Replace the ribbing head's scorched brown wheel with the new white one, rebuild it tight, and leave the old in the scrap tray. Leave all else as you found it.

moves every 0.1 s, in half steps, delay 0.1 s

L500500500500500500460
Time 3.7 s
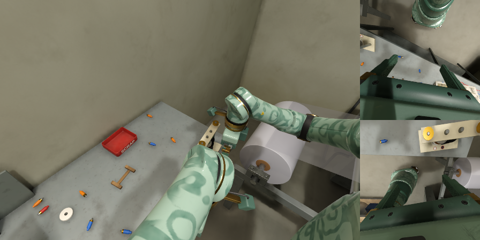C544 R546638350500600500542500591110e612613355 L513623287500600500457500410110e483552223

R493488504504502507500 L483504494500498500460
R479470511513504515500 L454510485500492500460
R461452517520506527500 L421518477500486500466
R447436522526506537500 L396524469500482500500
R442426525529508542500 L381528465500480500500
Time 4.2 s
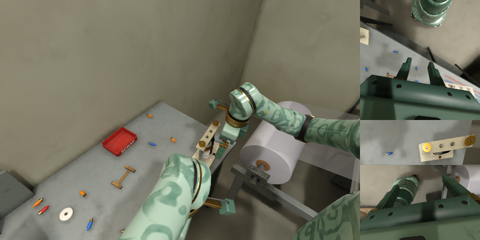C544 R539629353482598513546497589110e609615354 L499626283500600500465500406043e479554215

R442420529530508544500 L377528464500480500500
R442420529530508546500e464524477 L385526464500482500500
R442420527530508546500e454536462 L396524469500484502500
R442418527530508546500e440548442 L419518476500486502500
R442416527530506548500e423556418 L446512483500490502500
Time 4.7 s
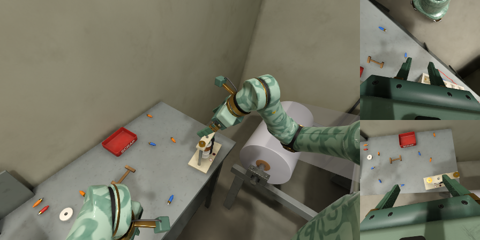C544 R523608361448576539554494584110e597622346 L470633275501600500481500402043e475558205

R442416527530506548500e415554401 L471506491
R444416526530506548500e405546382
R449420523526504545500e411530384
R456428520523504541500e432514406 L502498500
R466442514519504533500e458506436
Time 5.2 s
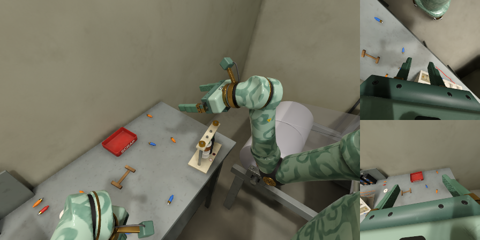C544 R509587368426538555559498581110e575631321 L466634274500600500482500402043e475559205

R477460509513502524500
R488478505509500514500
R496490501
hold
hold
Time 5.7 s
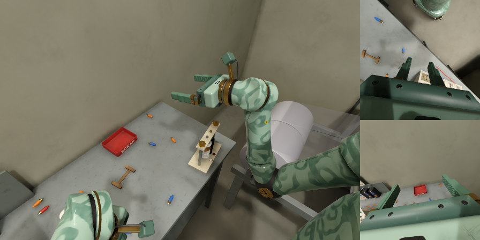C544 R506581369423526558560500580110e572632316 L466634274500600500482500402043e475559205

hold
B501500497
B503499491
B505497481
B508495471
B511494462
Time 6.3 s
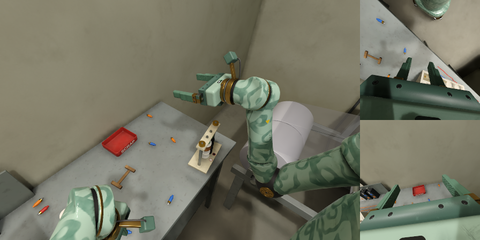C544 R510581373425526561563500578110e575632318 L467634280500600500479500402043e472559212

B514493454
B516492446
B518490439
B520489432
B521488426
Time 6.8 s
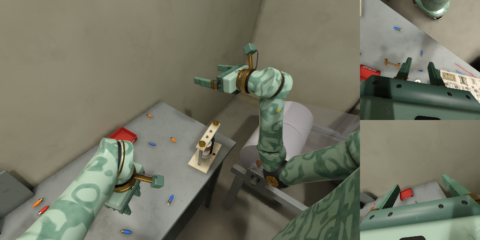C544 R529581390436526573575500566110e583632325 L471634305500600500463500407043e465559236

B522488422
B523487419
B524486417
B525486416
B524487416
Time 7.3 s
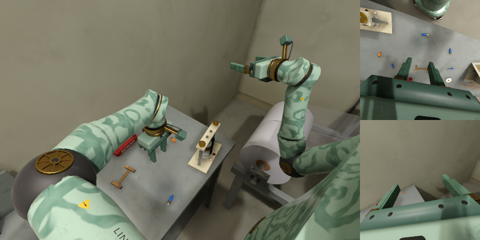C544 R572581413462526589592500539110e604632334 L490634351500600500435500424043e464559292

B523487419
B523487422
B522488425
B520489429
R500500500 B519490436
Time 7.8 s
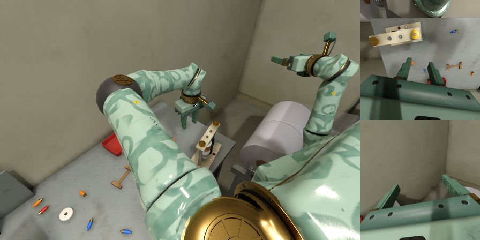C544 R616581421489526596599500511110e624632336 L520634385500600500416500446043e477559335

B517491444
B514492451
B512493459
B510495468
B507497478
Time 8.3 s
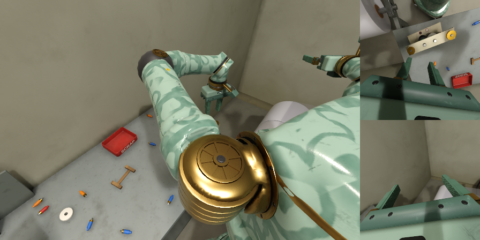C544 R644581420507526596600500492110e635632335 L543634402500600500408500462043e490559359

B503499488
hold
hold
hold
hold
